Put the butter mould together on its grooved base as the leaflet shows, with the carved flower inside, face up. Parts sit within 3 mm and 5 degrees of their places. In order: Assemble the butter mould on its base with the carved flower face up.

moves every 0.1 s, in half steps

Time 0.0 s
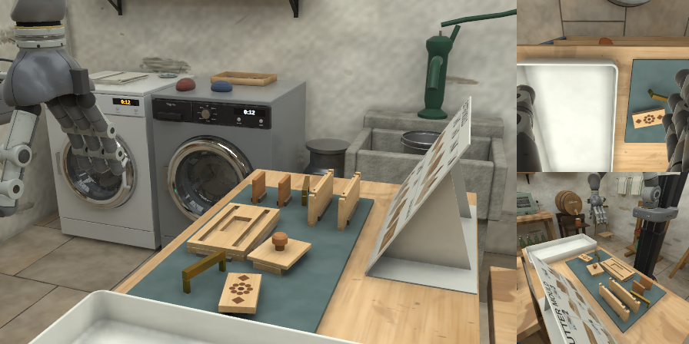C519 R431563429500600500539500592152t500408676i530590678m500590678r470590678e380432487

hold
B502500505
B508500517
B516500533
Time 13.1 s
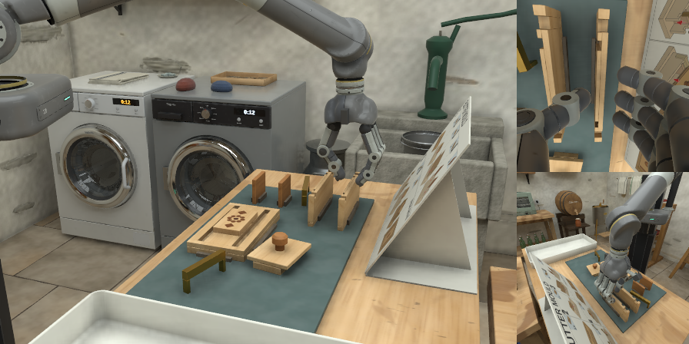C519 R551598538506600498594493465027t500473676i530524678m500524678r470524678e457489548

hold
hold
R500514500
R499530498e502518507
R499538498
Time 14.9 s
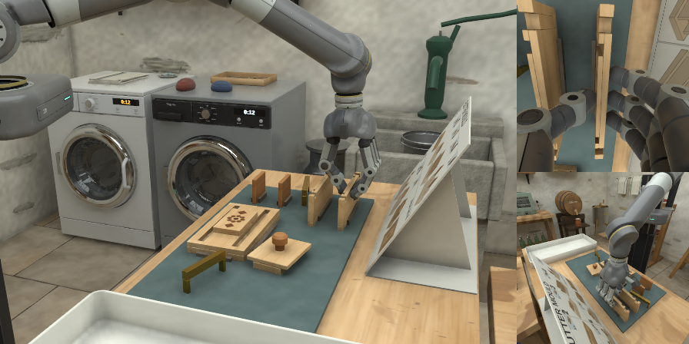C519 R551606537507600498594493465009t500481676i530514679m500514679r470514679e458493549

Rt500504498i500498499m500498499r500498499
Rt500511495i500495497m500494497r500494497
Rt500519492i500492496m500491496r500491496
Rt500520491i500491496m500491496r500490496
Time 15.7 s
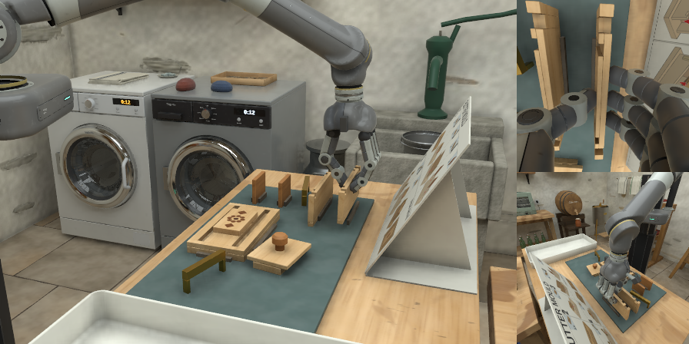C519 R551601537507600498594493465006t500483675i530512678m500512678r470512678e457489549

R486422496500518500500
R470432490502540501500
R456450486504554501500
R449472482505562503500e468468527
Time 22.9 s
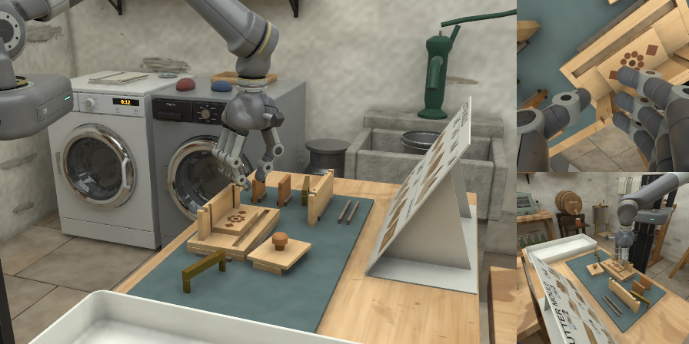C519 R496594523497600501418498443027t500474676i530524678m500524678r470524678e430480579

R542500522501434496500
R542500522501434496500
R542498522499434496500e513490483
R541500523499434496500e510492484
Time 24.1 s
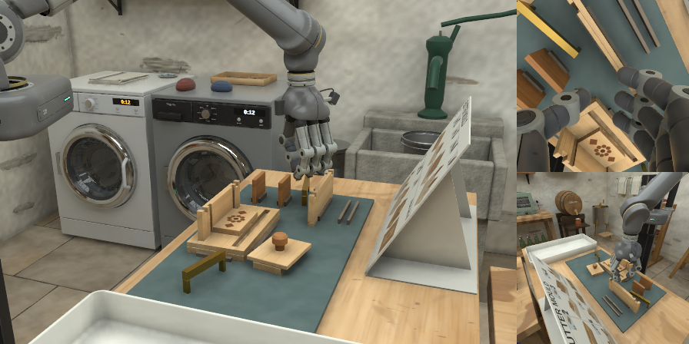C519 R525595538504600498558496419027t500474676i530524678m500524678r470524678e441475564

R540500519497434497500e517506484
R540502521497436497500e519508482
R536506520497442497500
R525514513498460499500
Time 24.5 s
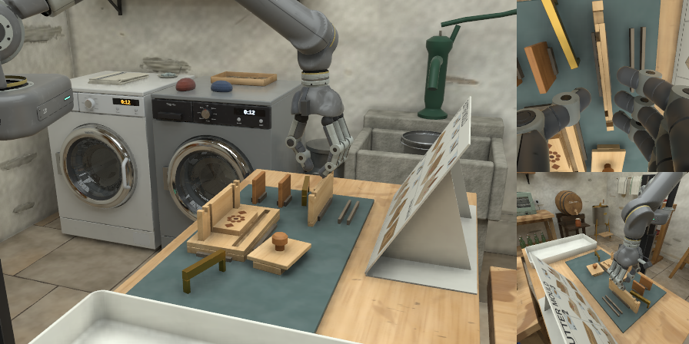C519 R534595542506600497590493456027t500474676i530524678m500524678r470524678e445477560

R515522506498478499500
R506516502
R499504502501498498500
hold
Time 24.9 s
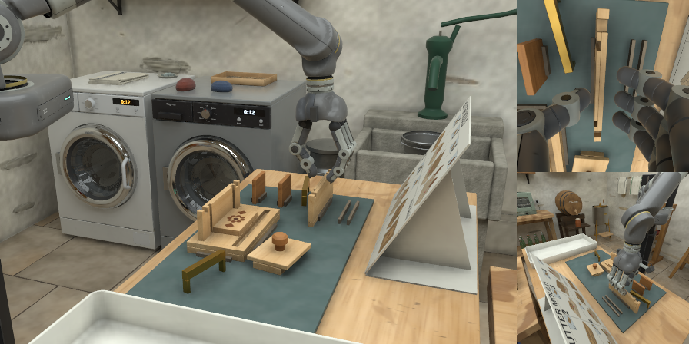C519 R536598543507600497594493466027t500474676i530524678m500524678r470524678e447479559

hold
R500516500
R500532500
R498536499
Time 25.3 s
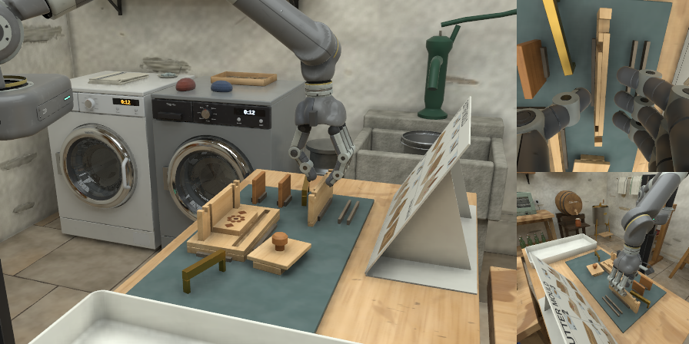C519 R536602543507600497594492466027t500474676i530524678m500524678r470524678e448481559

R499530498
R499518498
R500506500
hold
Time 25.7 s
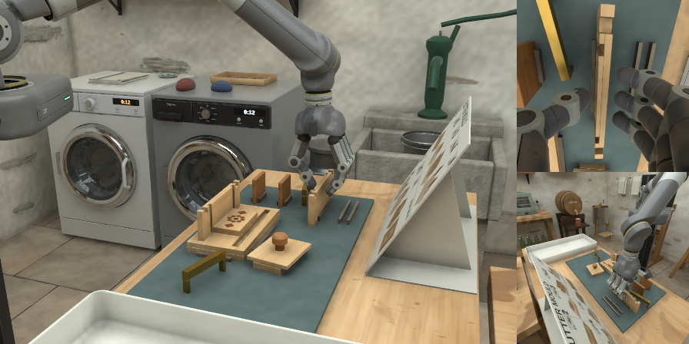C519 R536606543507600497594492466027t500474676i530524678m500524678r470524678e449483559

hold
Rt500504500i500496500m500496500r500496500
Rt500505500i500495500m500495500r500495500
Rt500505500i500495500m500495500
Rt500505500i500495500m500495500r500495500
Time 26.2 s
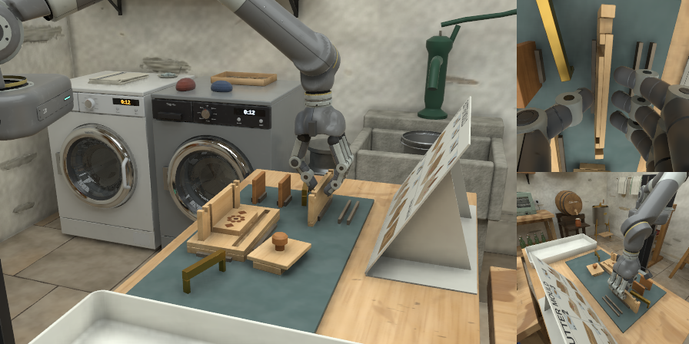C519 R536606543507600497594492466019t500478676i530520678m500520678r470520678e449483559

Rt500505500i500495500m500495500r500495500
Rt500505500i500495500m500495500r500495500
Rt500505500i500495500m500495500r500495500
Rt500505500i500495500m500495500r500495500
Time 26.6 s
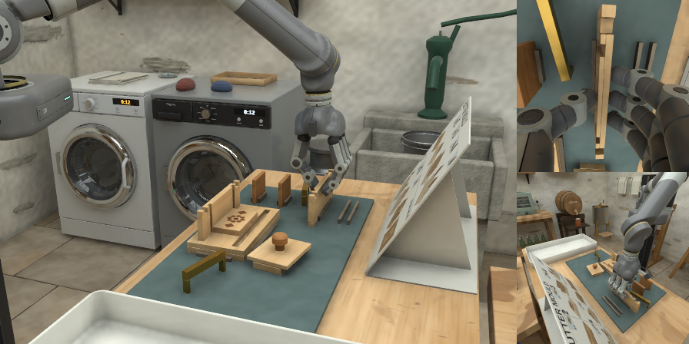C519 R536606543507600497594492466010t500482676i530515678m500515678r470515678e449483559

Rt500499500i500499500m500499500r500498500
Rt500507497i500496498m500496498r500497498
Rt500515494i500493497m500493497r500494497
Rt500521491i500490496m500490496r500491496
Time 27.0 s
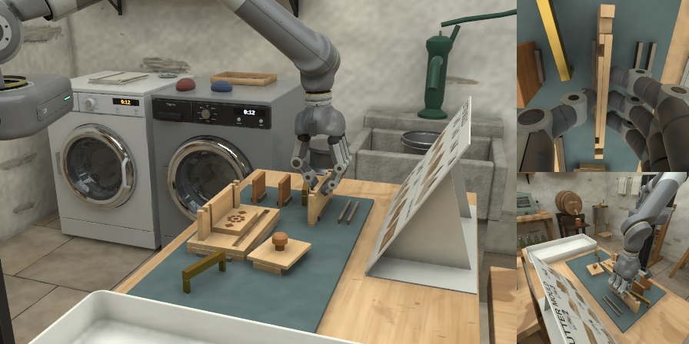C519 R536606543507600497594492466008t500483676i530513678m500513678r470514678e449483559

R500496500i500491496m500491496
R500480500i500490496m500490496r500490496
R497460497
R482444483
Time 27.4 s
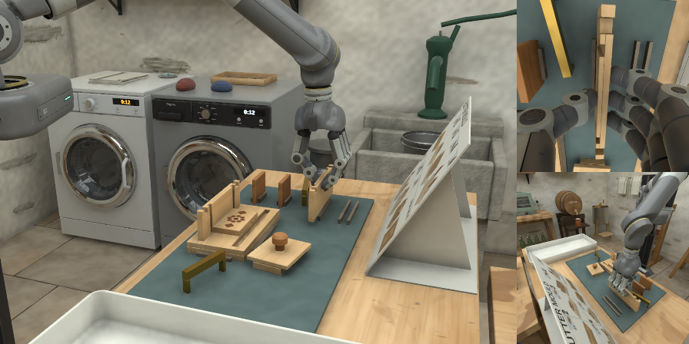C519 R535602543507600497594492466006t500484676i530513678m500513678r470514678e448480559

R464440465
R444458448e468440487
R429484433e471446484
R422498427e476448475
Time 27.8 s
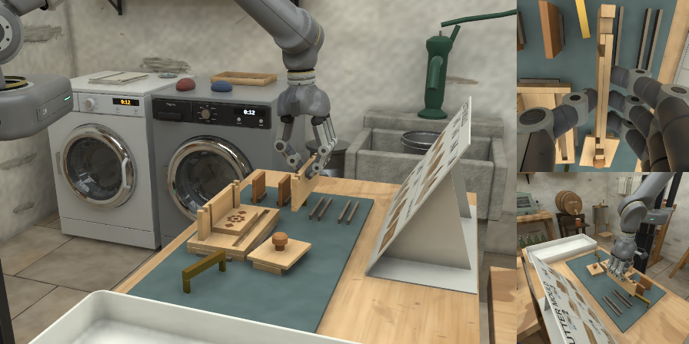C519 R524593532508600497594492466006t500484676i530513678m500513678r470514678e441467556

R421498425e479450470
R419500424e480454468
R422500429
R428504435
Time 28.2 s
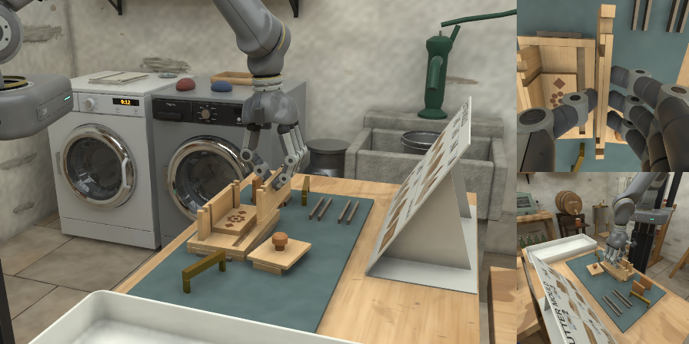C519 R506593516508600498594492466006t500484676i530513678m500513678r470514678e436456548

R439510442
R464522465
R488530491
R500522500
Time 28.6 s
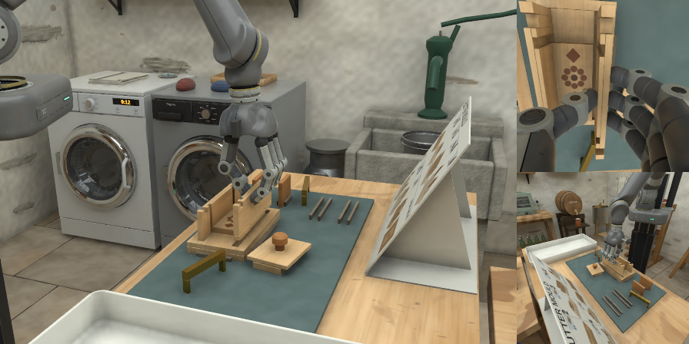C519 R497598508508600498594492466006t500484676i530513678m500513678r470514678e437454542

hold
R500498500
hold
hold
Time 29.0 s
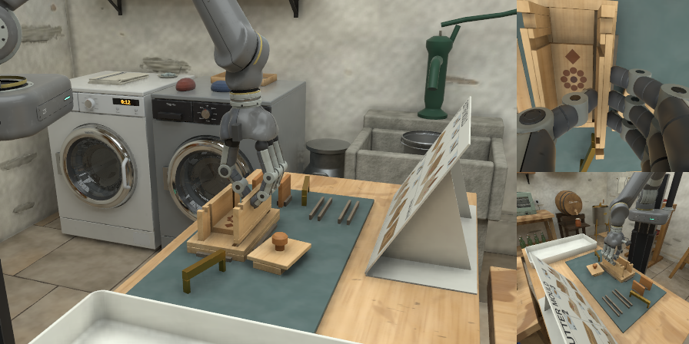C519 R497599508507600497594492466006t500484676i530513678m500513678r470514678e438454542

hold
R496502501
R493504502
R495504503501500498500
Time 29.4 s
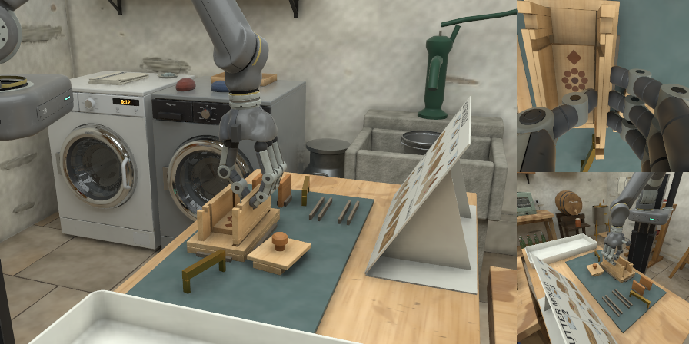C519 R497599508507600497594492466006t500484676i530513678m500513678r470514678e437454542

R498504501
R500504500
R500504500
R500504500
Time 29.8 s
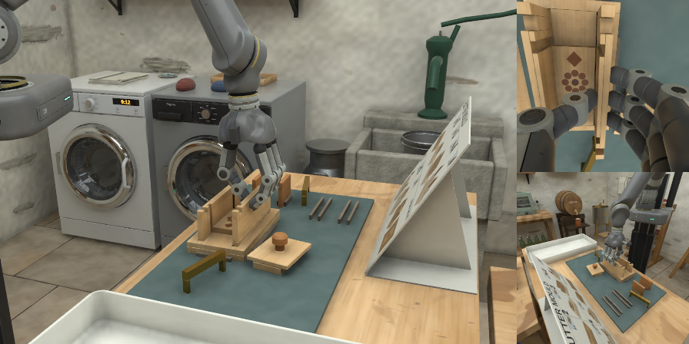C519 R496601509508600497594492466006t500484676i530513678m500513678r470514678e438454542

R500504500
R500504500
hold
hold
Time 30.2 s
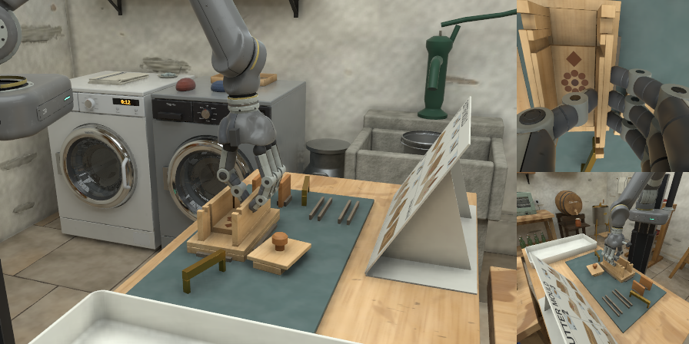C519 R496601508508600498593492466006t500484676i530513678m500513678r470514678e438455542

hold
R499506502498500501500
R499512502496500501500
R499510502
hold
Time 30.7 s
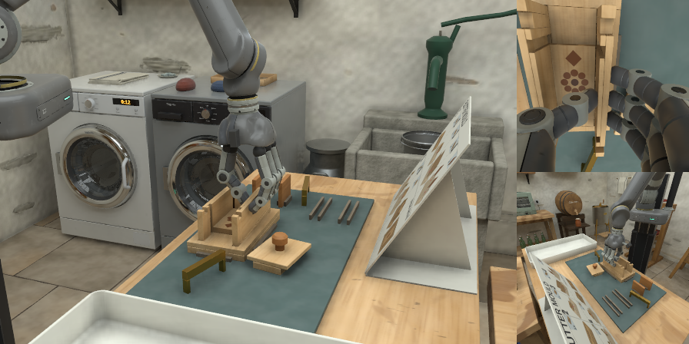C519 R496602508508600496593491465006t500484676i530513678m500513678r470514678e439455543

hold
R499496502
R499486502
R499488502
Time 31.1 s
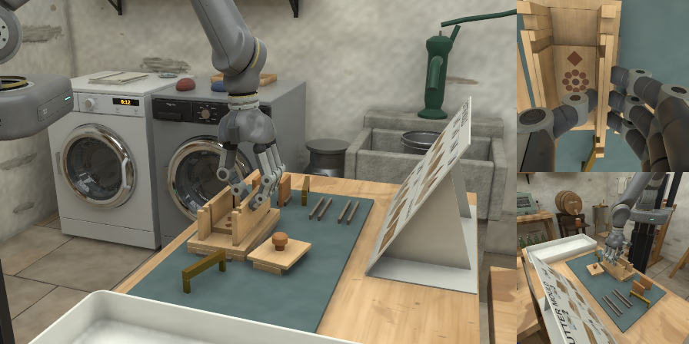C519 R496600509508600496594491466006t500484676i530513678m500513678r470514678e438455543

hold
hold
hold
R502498499498500499500
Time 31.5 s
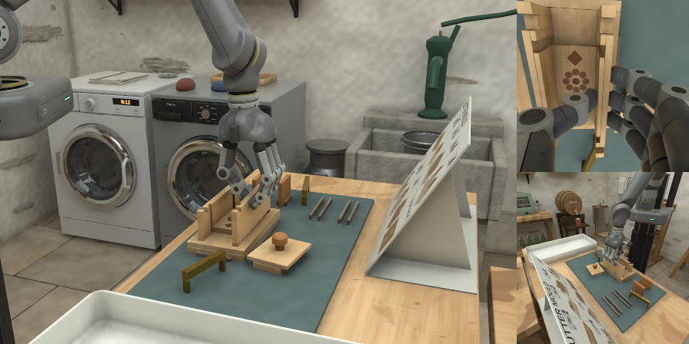C519 R496600509508600496594491466006t500484676i530513678m500513678r470514678e437454543

R502496499498500501500
R500500500498500501500
R500506500
R498508499
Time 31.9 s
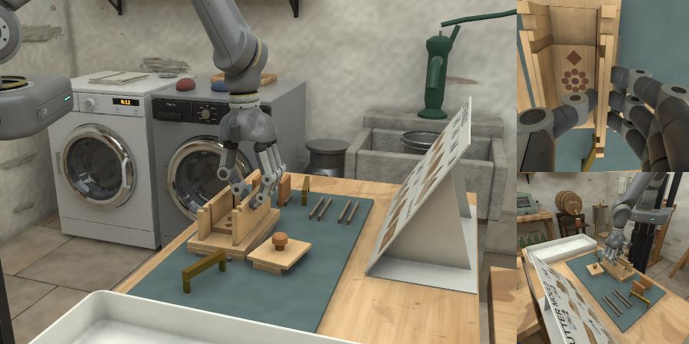C519 R496601509507600494594491466006t500484676i530513678m500513678r470514678e437455545

R501506498
hold
R500500500
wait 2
R499506502
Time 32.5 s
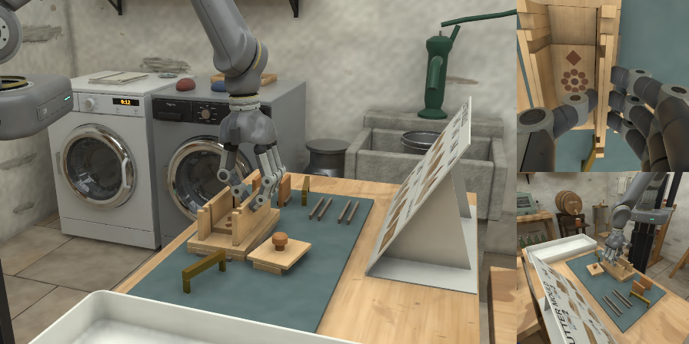C519 R496601508507600494594491466006t500484676i530513678m500513678r470514678e438456545

R499510502
R500508500
hold
hold
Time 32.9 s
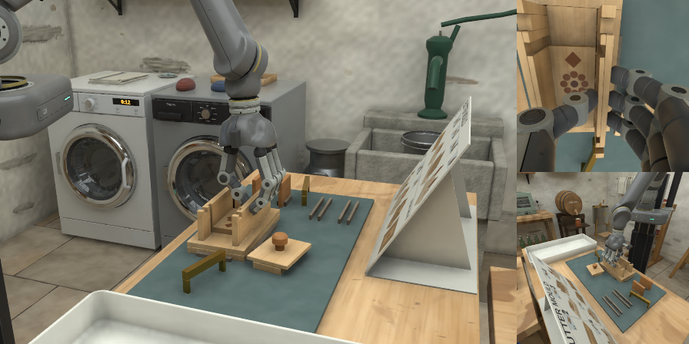C519 R496603509507600494594491466006t500484676i530514678m500513678r470514678e439457545

Rt500514494i500492497m500492497r500493497
Rt500505498i500497499m500497499r500497499
Rt500499500i500501500m500501500r500501500
Rt500498500i500502500m500502500r500502500
Rt500497500i500503500m500503500r500503500
Rt500496500i500504500m500504500r500504500
Rt500491500i500508500m500509500r500508500
Rt500493500m500507500
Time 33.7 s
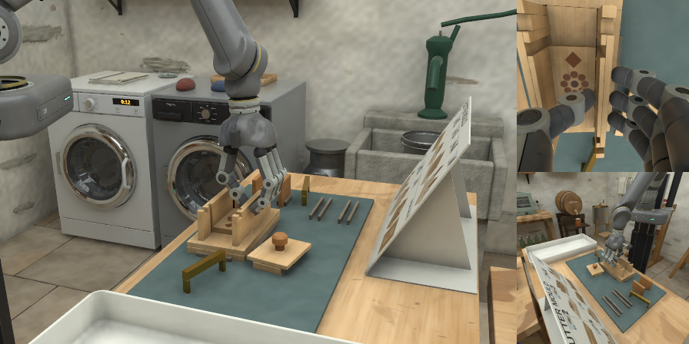C519 R496603509507600494594491466017t500479676i530519678m500519678r470519678e439457545

hold
hold
R498496499
R498478499
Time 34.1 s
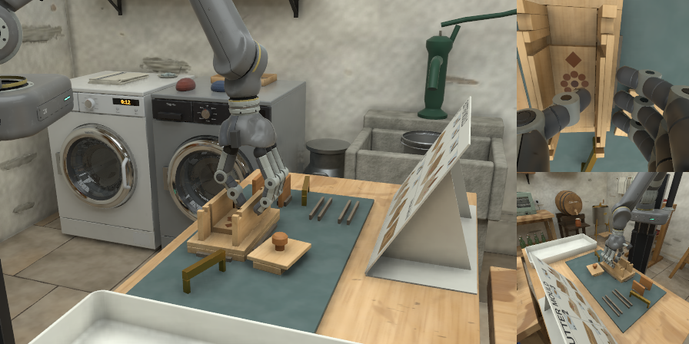C519 R496603509507600494594491466026t500474676i530524678m500524678r470524678e439456545

R500460500
R500454500e472480513
R500458500e474482512
R500476500
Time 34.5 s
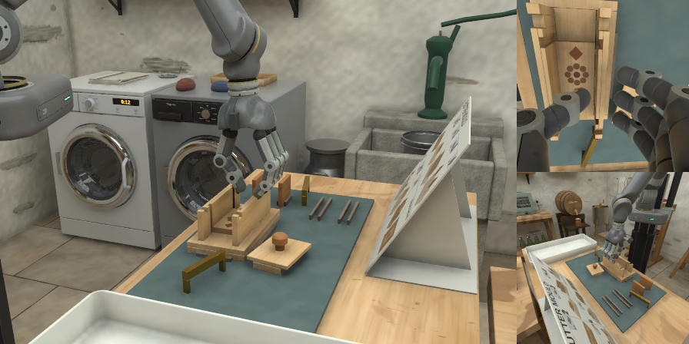C519 R496593509508600494594491466027t500474676i530524678m500524678r470524678e433452546

R501492498
hold
hold
Ri500501500m500501500r500501500
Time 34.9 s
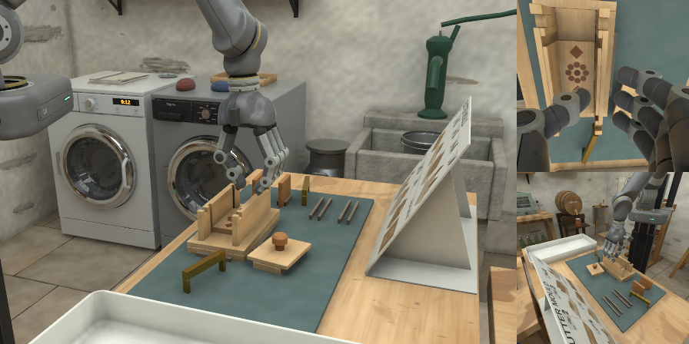C519 R496592509507600494594491466027t500474676i530524678m500524678r470524678e432451546

Rt500490504i500515503m500510503r500514503
Rt500469507i500543505m500531506r500547504
Rt500447504i500575494m500547504r500576494
Rt500443497i500583478m500556497r500583478
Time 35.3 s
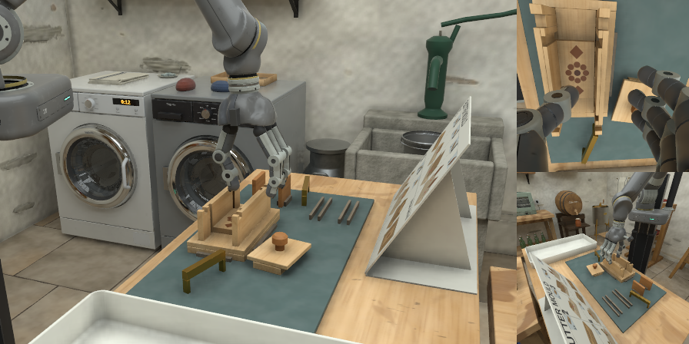C519 R496592509507600494594491466076t500450683i530562684m500550684r470564683e432451546

Rt500460495i500561474m500541494r500559475
Rt500478494
Rt500488495i500513490r500512491
Rt500493497r500505496
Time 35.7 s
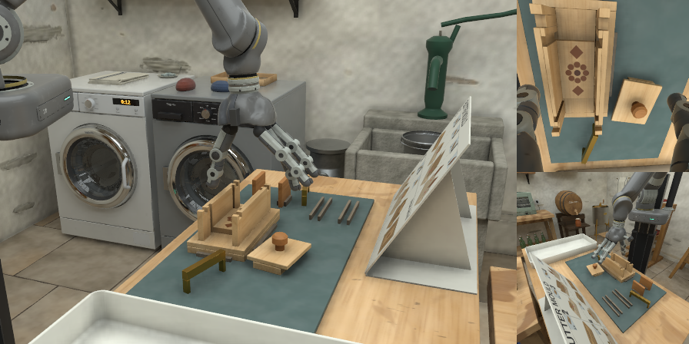C519 R496592509507600494594491466152t500411678i530622659m500590679r470623659e432451546

R499500502t500500498m500497499
R502500507t500510500m500488500
R507500514t500512500
R510500523t500511500m500489500
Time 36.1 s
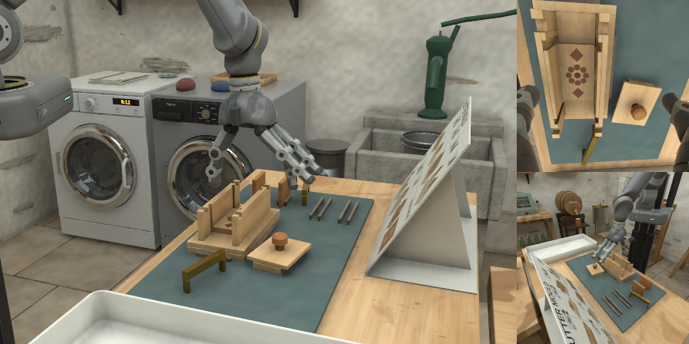C519 R497592510507600494594491466140t500417677i530625657m500580679r470625657e432452547

R512500532t500508499m500490499
R516500541t500507499m500490499
R518500548t500506499m500489499
R519500553502500501500t500506500m500488500
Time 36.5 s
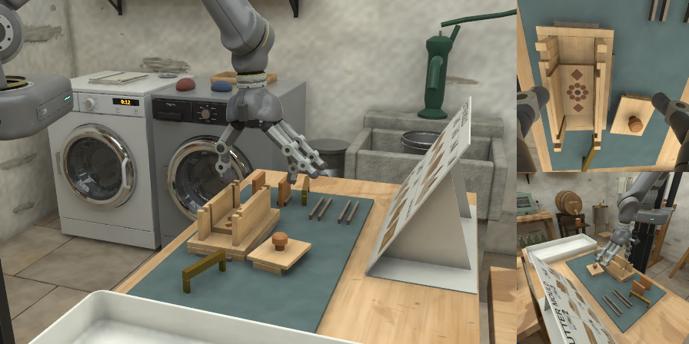C519 R500592519507600494594491466119t500426676i530625657m500568678r470625657e431454552

R522498556t500507500m500487500
R522500556502500501500t500508500m500487500
R520500555t500509500m500487500
R522500558502498501500t500509500m500488500
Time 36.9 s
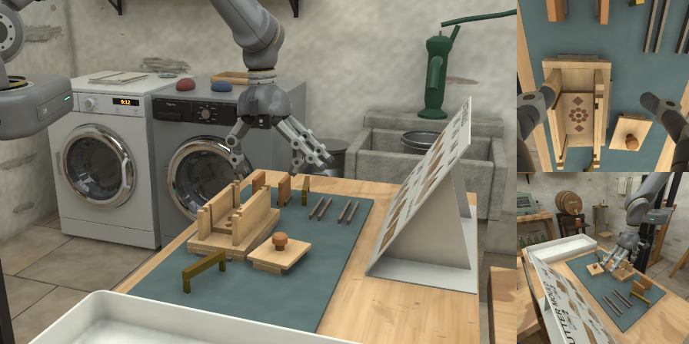C519 R505592532506600495593492465096t500433676i530625657m500553678r470625657e431457558

R522500556t500509500m500488500
R522500556502500501500t500509500m500488500e497520526
R522500556t500510500m500488500e497520526
R520502555502500501500t500510500m500488500e500520523
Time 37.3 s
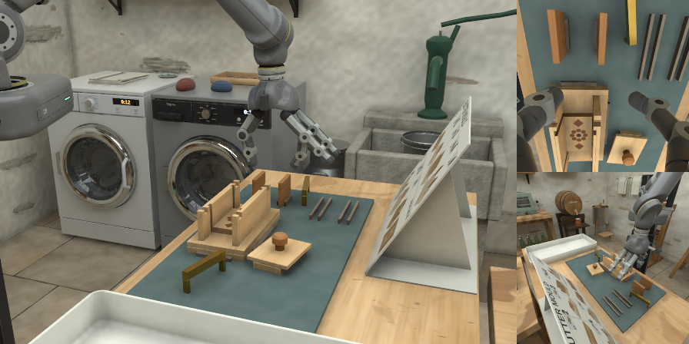C519 R510592544506600496594493466073t500443676i530625657m500539678r470625657e431462563

R519504553t500510500m500488500e501520519
R517514544502500499500t500511500m500488500e506522516
R515522537t500512500m500495500e509524513
R510528523t500512500m500495500e512524509
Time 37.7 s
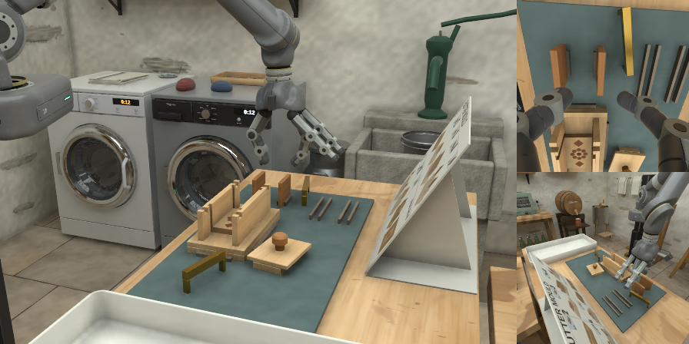C519 R514595555506600497594494465049t500454676i530625657m500526678r470625657e432467567

R505528512502500501500t500512500m500497500e511518505
R501524504t500512500e510514503
R501516502t500513500
R500508500t500502499m500497499
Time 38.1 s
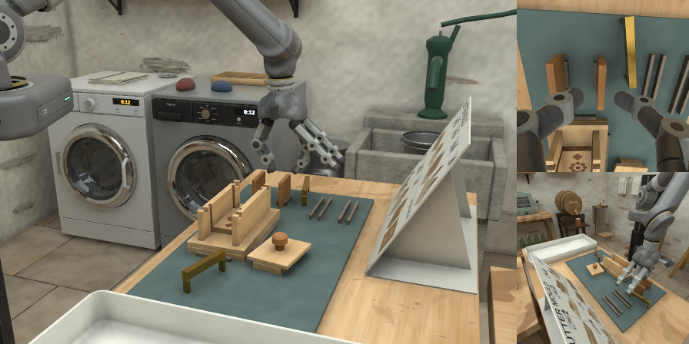C519 R515601556505600498594494465033t500467676i530625657m500523678r470625657e434471568

Rt500507498i500496504m500488496r500497502
Rt500502500i500499500m500499500r500499500
Rt500508498i500497502m500493498r500498501
R500502500t500502501i500502498m500506503r500502498
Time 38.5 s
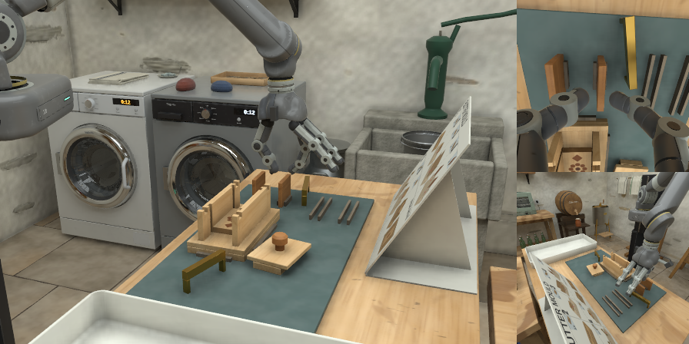C519 R515601556506600498594494465022t500472675i530622659m500518676r470623658e434471568

R500514500t500502500i500502499m500499500r500501500
R498528499i500503498m500506502r500502499
R501532498
R501528498
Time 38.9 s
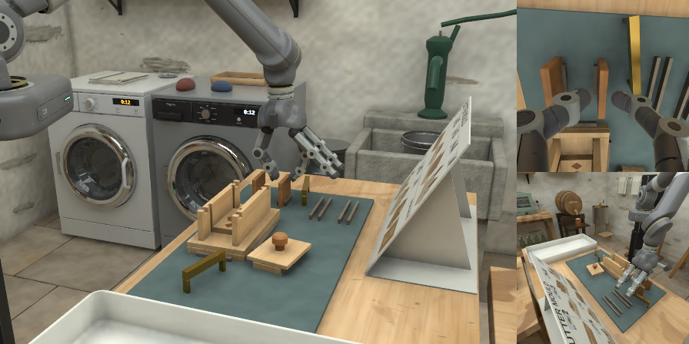C519 R515606556506600498594494465024t500474675i530625657m500521678r470625657e436474568

R498516499
hold
R500500500
hold
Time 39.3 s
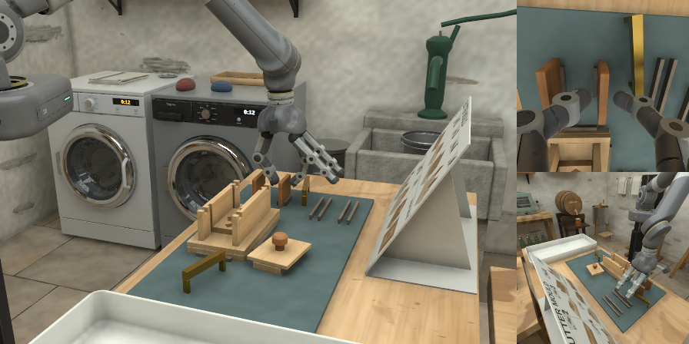C519 R515608556506600498594494465025t500474675i530625657m500523678r470625657e437475568

Rt500503501m500496500
Rt500504501m500495500
Rm500495500
Rt500505500m500495500
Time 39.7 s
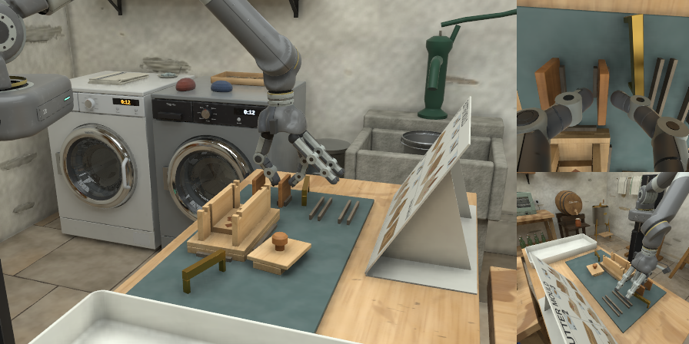C519 R515608556506600498594494465018t500477676i530625657m500519678r470625657e437475568

Rt500506500m500495500
Rt500506500m500495500
Rt500506500m500495500
Rt500506500m500495500
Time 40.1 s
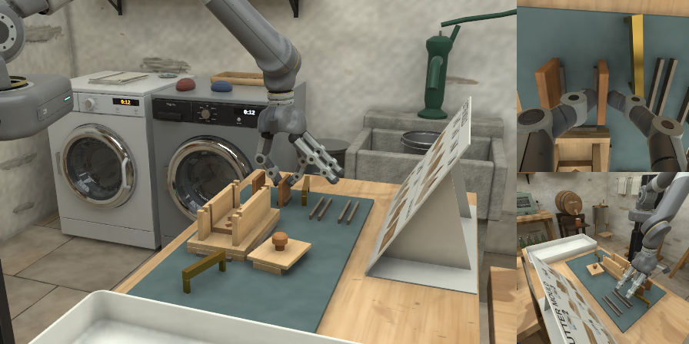C519 R515608556506600498594494465008t500483676i530625657m500514678r470625657e437475568

Rt500503499m500495498
Rt500509496i500496503m500484493r500497503
Rt500516492i500493506m500474486r500493506
Rt500518491i500492507m500472485r500491508
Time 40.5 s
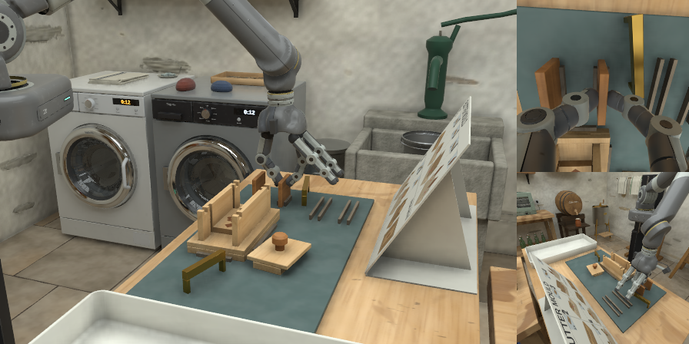C519 R515608556506600498594494465004t500485676i530622660m500512678r470622659e437475568

R500496500t500519491i500492506m500471485r500492507
R500480500i500492506r500492506
R500458500t500518492i500492506r500492506
R500434500i500492505r500494504
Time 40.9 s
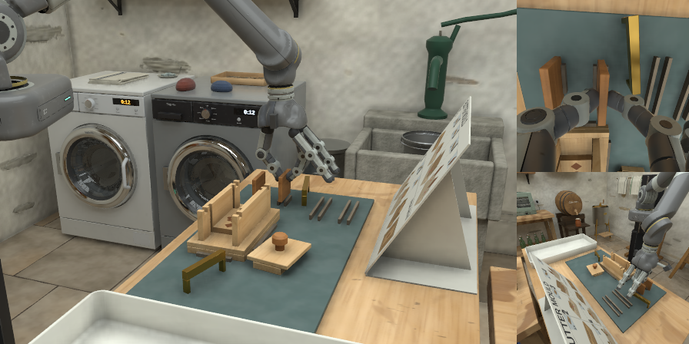C519 R515604556506600498594494465003t500485675i530613667m500512678r470612667e435472568

R497420497500496500500i500492505r500494504
R490418485500480500500r500497502
R481426472499460502500i500493504r500496502e474440466
R473448460499444504500
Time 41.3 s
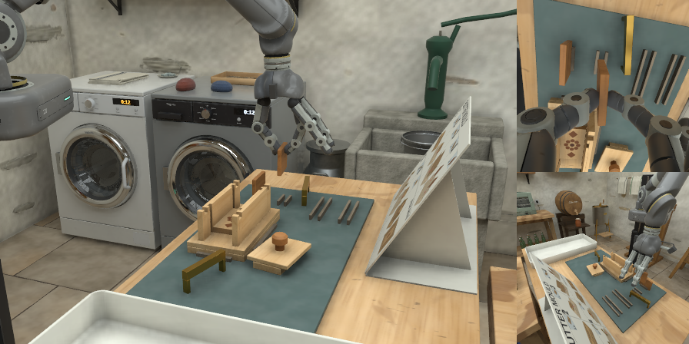C519 R513586553507600499598493481003t500485675i530604672m500512678r470607671e429459563

R469474454497436503500
R468490450498432501500i500496502r500496502
R468496450499430502500r500495503
R468498450499430502500
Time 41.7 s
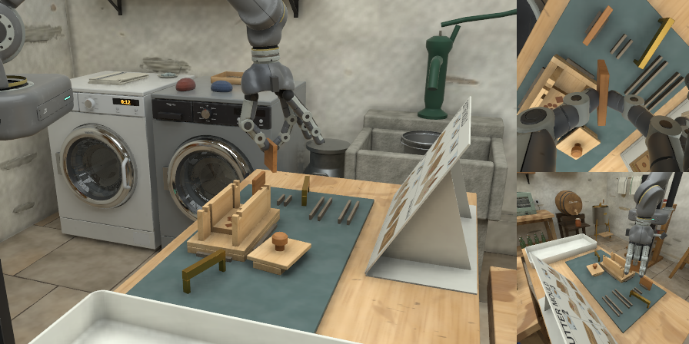C519 R505582543505600501594494533003t500485675i530599675m500512678r470602673e427449549

R467500452499432502500
R465500451499432502500i500498501
R467498452500432500500e496478447
R469498452502434501500e494480451
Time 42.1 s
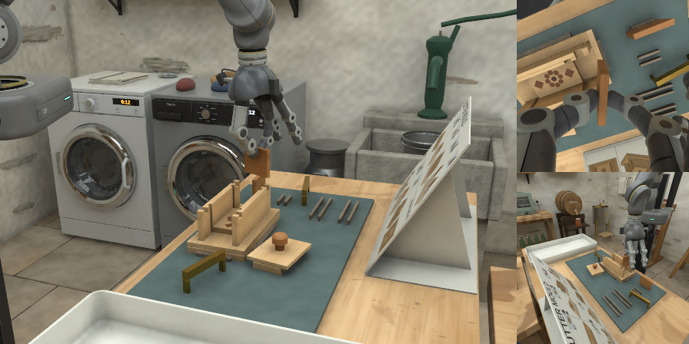C519 R498582532504600504564495577003t500485675i530597676m500512678r470599675e427443536

R470502457502440501500
R479512470500458500500
R490518485500478500500
R495514495500490500500
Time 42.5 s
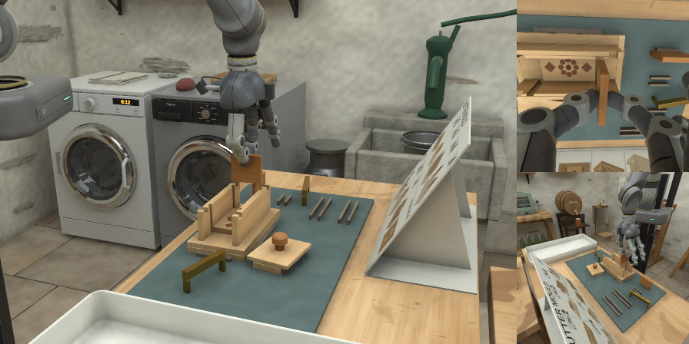C519 R493585525503600506535494593003t500485675i530597676m500512678r470599675e427441529

hold
hold
hold
R499504502502502501500
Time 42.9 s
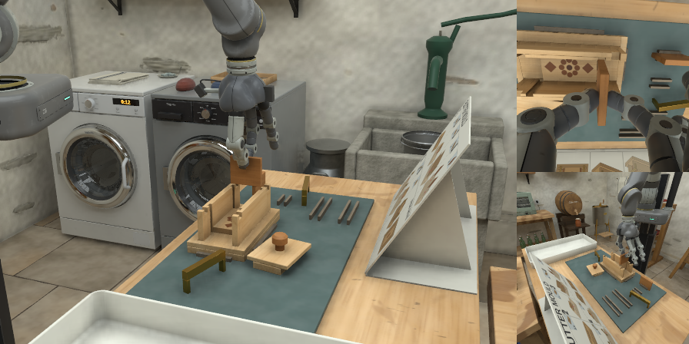C519 R493585525503600506534494594003t500485675i530597676m500512678r470599675e427441528

R500508500504502499500
R499508498
R499506498
R499506502
